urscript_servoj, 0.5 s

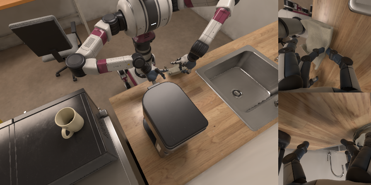R joints 90 58 87 133 -119 -52 -54, 491 -107 975, 44 48 -76, -74 67 0, 89, tips 0 -54 145, 23 102 129, 0 53 146, -23 100 131. L joints 122 20 54 101 128 66 69, 455 75 965, -24 -4 -97, 96 15 -25, 0, tips 0 11 145, 23 -78 145, 0 -6 147, -23 -83 143. Torso joints 212. Camera 886 -437 1723, -47 20 -86, 46 88 -5
servoj([1.5767, 1.0094, 1.5152, 2.3192, -2.0803, -0.9063, -0.9433]) # right
rq_move(75) # right
set_thumb([0.000, -0.054, 0.145]) # right
set_index([0.023, 0.102, 0.129]) # right
set_middle([0.000, 0.053, 0.146]) # right
set_ring([-0.023, 0.100, 0.131]) # right
servoj([2.1292, 0.3496, 0.9459, 1.7621, 2.2364, 1.1580, 1.2129]) # left
rq_move(255) # left
set_thumb([0.000, 0.011, 0.145]) # left
set_index([0.023, -0.078, 0.145]) # left
set_middle([0.000, -0.006, 0.147]) # left
set_ring([-0.023, -0.083, 0.143]) # left
set_torso([0.212])

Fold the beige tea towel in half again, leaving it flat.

servoj([1.5764, 1.0101, 1.5151, 2.3194, -2.0800, -0.9050, -0.9441]) # right
rq_move(74) # right
set_index([0.023, 0.101, 0.130]) # right
set_ring([-0.023, 0.104, 0.128]) # right
servoj([2.0082, 0.2631, 0.9689, 1.4509, 2.2467, 1.2933, 0.9561]) # left
set_thumb([0.000, -0.005, 0.137]) # left
set_middle([0.000, 0.019, 0.133]) # left
set_ring([-0.023, -0.088, 0.140]) # left
